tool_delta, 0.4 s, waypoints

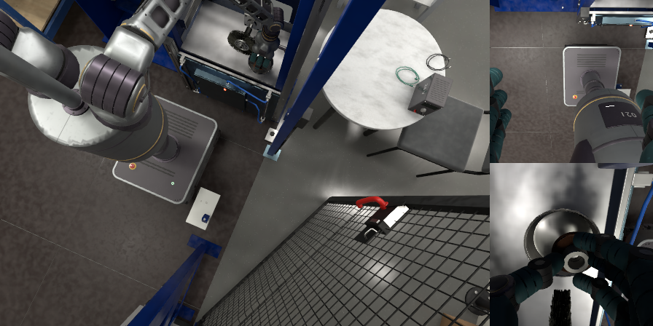R 103 1439 777, -11 99 1, -37 -3 -93, 35, tips 0 -26 230, 37 15 230, 0 38 237, -37 14 231. L -562 833 731, 0 100 0, 92 0 -39, 202, tips 0 120 232, 37 -117 235, 0 -117 235, -37 -117 235. Camera 1538, 1 99 13, 100 -1 0

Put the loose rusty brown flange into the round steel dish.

R510488500500499489485t500516493i500498500m500473492r500500500 L500500500t500500500i500500500m500500500r500500500
